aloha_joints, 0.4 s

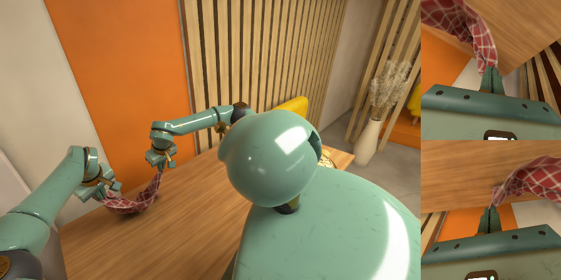R joints 120 28 -100 91 -130 100 -138, 625 -147 999, 39 -11 -91, 17 98 -4, 2. L joints 120 19 -102 72 -108 81 -146, 675 75 1012, 38 -15 -91, -2 98 -17, 2. Torso joints 230. Base. Camera 76 249 1477, 51 -70 -50, -83 -56 -6
[2.098, 0.324, -1.781, 1.248, -1.886, 1.413, -2.554, 0.02, 2.088, 0.490, -1.739, 1.581, -2.261, 1.740, -2.414, 0.02, 0.230, 0.000, 0.000, 0.000]

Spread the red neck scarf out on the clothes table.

[2.212, 0.247, -1.787, 1.193, -1.846, 1.547, -2.630, 0.00, 2.229, 0.589, -1.736, 1.627, -2.171, 1.840, -2.542, 0.00, 0.230, 0.000, 0.000, 0.000]
